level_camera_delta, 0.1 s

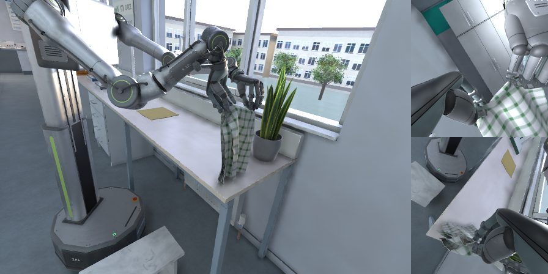R 100 207 724, 57 79 -21, -35 47 81, 0, tips 19 45 148, 29 63 148, 5 63 150, -15 60 146, -32 59 130. L 211 206 812, 19 87 -45, -51 48 71, 0, tips 20 -45 149, 26 -62 150, 6 -60 150, -15 -57 145, -32 -60 129. Camera 1380, 4 41 91, 100 -9 0

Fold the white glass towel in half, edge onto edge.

R501495498499501499500t504540480i495481491m501486493r500498499l499500500 L502496501499499498501t504457478i496526488m499513492l500500500
